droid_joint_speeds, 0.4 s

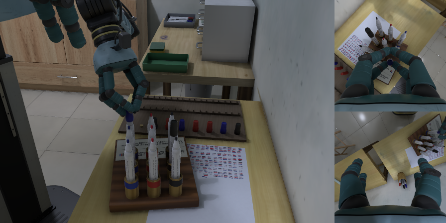R joints 92 37 -66 78 86 -115 -49, 536 -221 1137, 0 0 -100, 0 100 0, 112, tips 19 -66 131, 19 66 131, -19 66 131, -19 -66 131. L joints 25 21 -46 122 17 -89 121, 466 27 931, 53 -25 -81, -43 -90 0, 0, tips 19 6 130, 19 -5 131, -19 -12 131, -19 11 131. Torso joints 723. Base. Camera 822 -383 1241, -47 72 -51, 84 55 0

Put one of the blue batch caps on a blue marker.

[0.00, 0.00, 0.00, 0.00, 0.00, 0.00, 0.00, 0.00, 0.000, 0.000, 0.000, 0.000, 0.000, 0.000, 0.000, 0.000, 0.000, 0.000, 0.000, 0.000, -0.05, 0.02, -0.02, -0.04, -0.03, 0.08, -0.01, 1.00, 0.000, 0.000, 0.000, 0.000, 0.000, 0.000, 0.000, 0.000, 0.000, 0.000, 0.000, 0.000, 0.000, 0.000, 0.000, 0.000]
